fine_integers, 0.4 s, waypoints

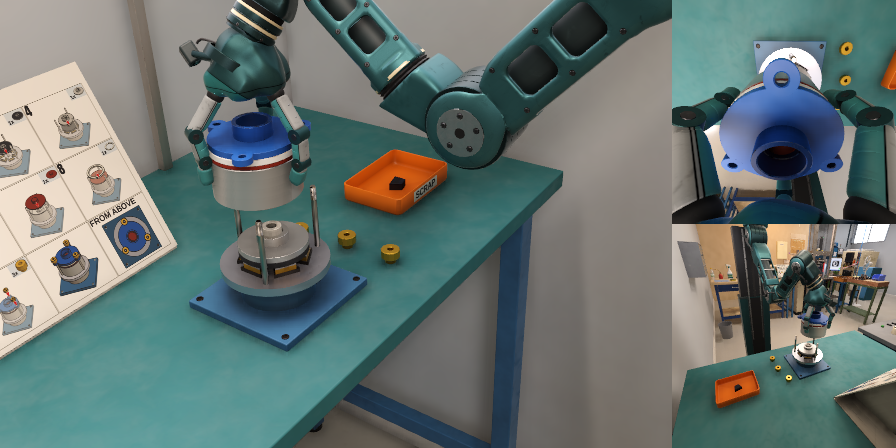R 553 96 1068, 0 0 -100, -50 -86 0, 103, tips 0 -63 153, 50 29 153, -51 29 153. Base. Camera -68 735 1494, 54 -67 -51, -80 -59 -6
55347,9550,106763,-30314,8203,43,10316,0,-6326,15302,5000,2887,15309,-5079,2932,15302,0,0,0

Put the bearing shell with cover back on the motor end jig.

55355,8073,106855,-30333,8212,34,8827,0,-4797,15297,2808,1649,15070,-2804,1605,15060,-15,0,-2
